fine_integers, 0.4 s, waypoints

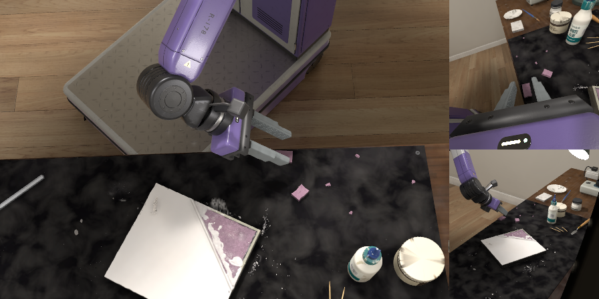R 274 570 45, -44 58 -68, 79 61 0, 40. Camera 617 820 1017, -25 -30 -92, -69 72 -5
27395,57019,4494,-10467,-21262,-4526,4024

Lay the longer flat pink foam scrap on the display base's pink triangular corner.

27360,57052,1309,-10441,-21275,-4508,4024
